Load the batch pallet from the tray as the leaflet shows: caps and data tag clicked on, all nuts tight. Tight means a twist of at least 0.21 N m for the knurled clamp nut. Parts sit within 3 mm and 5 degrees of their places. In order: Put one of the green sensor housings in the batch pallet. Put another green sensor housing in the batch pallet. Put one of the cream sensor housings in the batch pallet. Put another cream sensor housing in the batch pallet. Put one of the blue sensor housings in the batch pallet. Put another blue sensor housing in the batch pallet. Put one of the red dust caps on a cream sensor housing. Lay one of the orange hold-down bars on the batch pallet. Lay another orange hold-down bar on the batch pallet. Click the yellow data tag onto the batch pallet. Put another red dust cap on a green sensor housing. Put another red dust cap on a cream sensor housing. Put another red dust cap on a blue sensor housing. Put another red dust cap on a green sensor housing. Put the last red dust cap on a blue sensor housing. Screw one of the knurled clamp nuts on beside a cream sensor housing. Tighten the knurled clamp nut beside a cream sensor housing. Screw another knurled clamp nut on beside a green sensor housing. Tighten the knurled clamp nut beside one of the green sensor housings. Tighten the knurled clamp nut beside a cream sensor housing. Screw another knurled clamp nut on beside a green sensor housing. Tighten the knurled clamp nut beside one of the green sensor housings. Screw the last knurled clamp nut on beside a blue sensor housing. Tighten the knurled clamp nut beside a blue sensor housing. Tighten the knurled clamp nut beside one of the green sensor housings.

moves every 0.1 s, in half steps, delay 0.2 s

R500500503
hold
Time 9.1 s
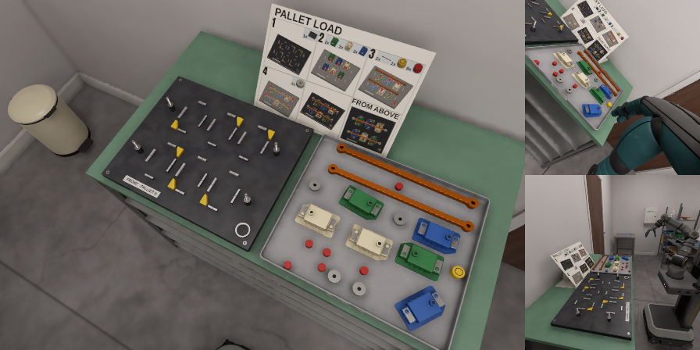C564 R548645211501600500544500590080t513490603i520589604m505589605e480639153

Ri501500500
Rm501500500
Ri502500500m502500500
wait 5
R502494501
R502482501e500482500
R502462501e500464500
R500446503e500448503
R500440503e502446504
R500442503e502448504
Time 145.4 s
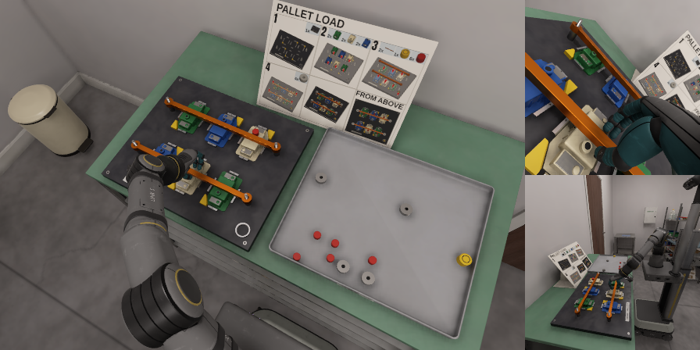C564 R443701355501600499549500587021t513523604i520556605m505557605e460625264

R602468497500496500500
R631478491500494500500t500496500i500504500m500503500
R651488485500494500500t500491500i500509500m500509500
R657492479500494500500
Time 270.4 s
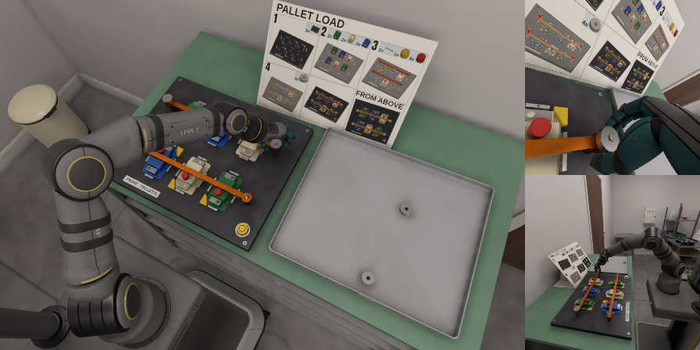C564 R498700371499600498590501544038t513514604i520564605m506565605e423619312

R503492501502404499500t500503500i500498500m500497500
R503490501504432500500t500508500i500492500m500491500
R503492501503464501500t500504500i500496500m500496500
Rt501510498i500496499m499496498
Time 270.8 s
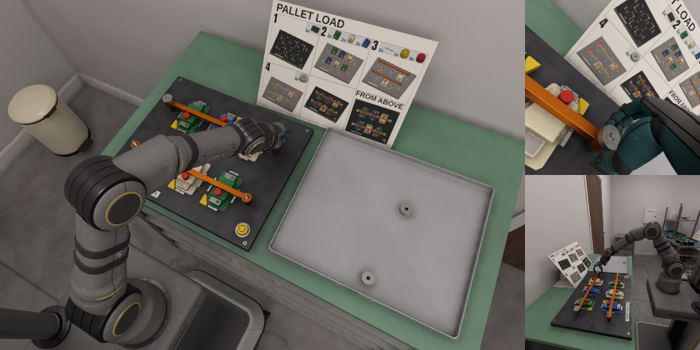C564 R498700372501600498553501585032t513517604i520561605m506562605e441614299

Rt502520494i499491497m499491496
Rt503530488i499485496m499486494
R500498500500504500500t503529487i498485495m500485494
R500500500500524500500t503530487i498483495m500484494
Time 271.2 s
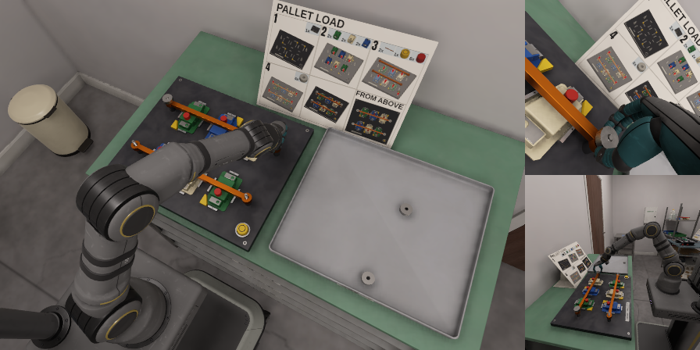C564 R498700372501600499549501587022t513523603i520558605m505558604e443614298

R500500500500548500500t503530487i498482495
R500500500500568500500
R501500502500576500500t505530486m499484494
R503500501500576500500
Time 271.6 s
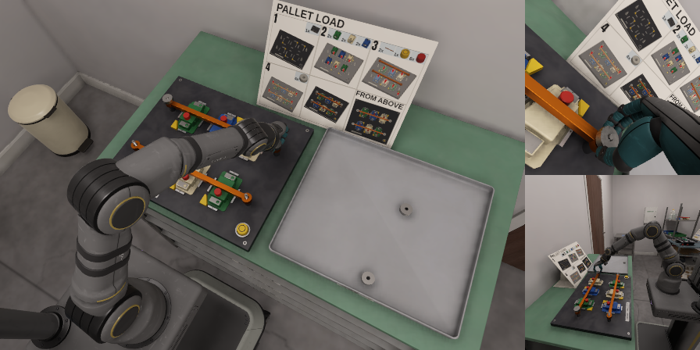C564 R498700372500600499567501575020t510524603i522557605m505558604e436614303

R504498500499576498500
R503498498499578498500t512530486i495486495m500483493
R503498498499574498500t515529487
R503498498499554498500
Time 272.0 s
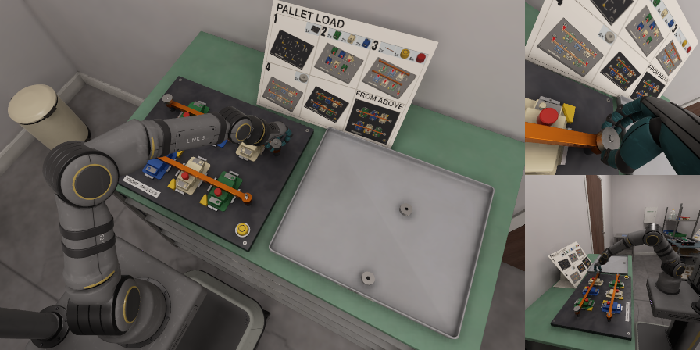C564 R497700372499600500592501539019t504525603i522555605m505558605e420620315

R500498500t516527488m498485494
Rt516527489m498488495
Rt516526489i498486495m499491496
Rt515525489m500493497
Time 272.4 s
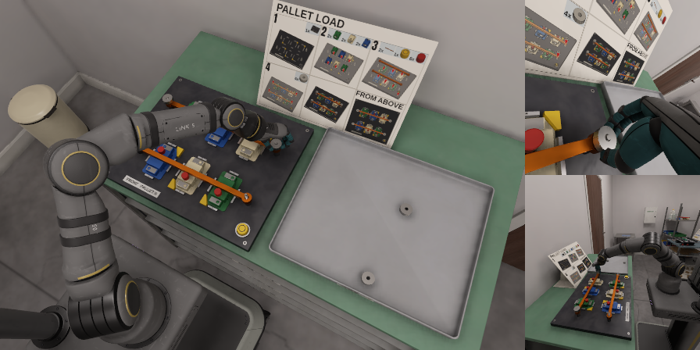C564 R498700371500600499599500516018t507525603i519557605m505554604e415626320

R498498508t511519494i499489497m500496499
Rt503506499i499496499m500499500
Rt499499500i499500500m500501500
Rt500499500i499501500
Rt501499500i500501500m500501500
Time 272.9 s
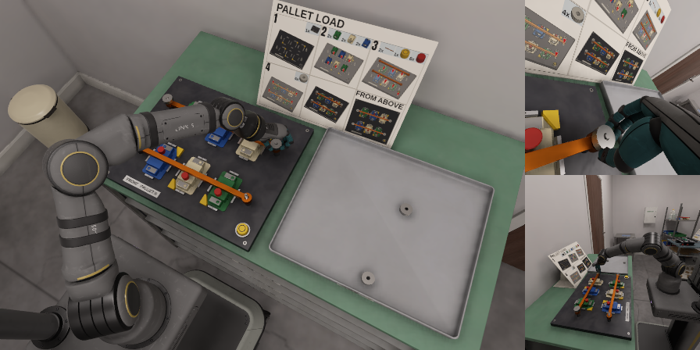C564 R498699371500600499599500515020t507523603i519558605m504554604e414626320

Rt502499500i500502500m500501499
Rt503494500i500506500m500505500
Rt505491500i501507500m501509500
Rt505492501i501505500m501510501
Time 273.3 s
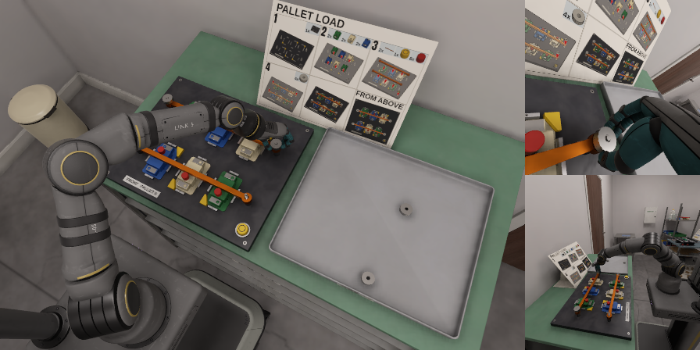C564 R497699372500600499599500516027t507520603i519561605m504558604e414626320

Rt503497501i501500500m501505501
Rt502500501m500500501
hold
hold
hold
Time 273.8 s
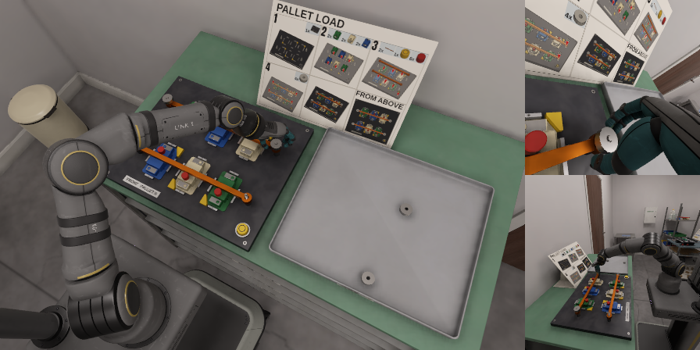C564 R497699372500600499599500516038t512514605i520565605m505565605e414626320

hold
R502500499
hold
R503502498
hold
R502500499
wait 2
